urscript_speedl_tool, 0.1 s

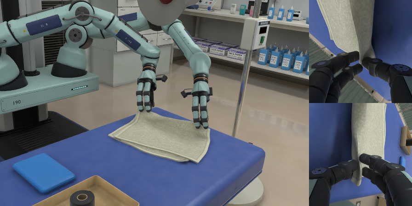R -3 507 1246, -2 67 -74, -35 -70 -62, 1, tips 0 -15 175, 15 6 179, -15 12 177. L 219 508 1119, 1 70 -71, 37 66 65, 0, tips 0 14 175, 15 -9 176, -15 -6 178. Camera 569, 2 36 93, 100 -7 0

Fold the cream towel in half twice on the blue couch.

speedl(in_tool([-0.002, 0.258, 0.013, -0.33, 0.01, -0.12]), a=5) # right
rq_move(255) # right
set_thumb([0.000, 0.000, 0.000]) # right
set_index([0.000, 0.000, 0.000]) # right
set_middle([0.000, 0.000, 0.000]) # right
speedl(in_tool([-0.006, -0.252, -0.012, 0.30, 0.07, -0.06]), a=5) # left
rq_move(255) # left
set_thumb([0.000, 0.000, 0.000]) # left
set_index([0.000, 0.000, 0.000]) # left
set_middle([0.000, 0.000, 0.000]) # left
